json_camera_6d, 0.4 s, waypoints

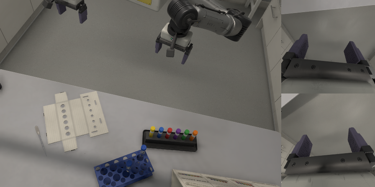R -278 -325 966, -8 58 81, -88 -42 21, 94. L 113 -147 862, -8 58 81, -88 -42 21, 94. Base. Camera 937, 8 -58 -81
{"right": {"position": [-0.278, -0.325, 0.966], "rotation": [-0.463, 0.699, -0.545, -0.883, -0.420, 0.210], "gripper": 0.094}, "left": {"position": [0.113, -0.147, 0.862], "rotation": [-0.463, 0.701, -0.543, -0.883, -0.421, 0.210], "gripper": 0.094}, "base": [0.000, 0.000, 0.000]}

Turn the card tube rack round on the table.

{"right": {"position": [-0.278, -0.325, 0.965], "rotation": [-0.463, 0.700, -0.545, -0.883, -0.420, 0.210], "gripper": 0.094}, "left": {"position": [0.113, -0.148, 0.862], "rotation": [-0.463, 0.700, -0.544, -0.883, -0.420, 0.210], "gripper": 0.094}, "base": [0.013, -0.050, -0.223]}
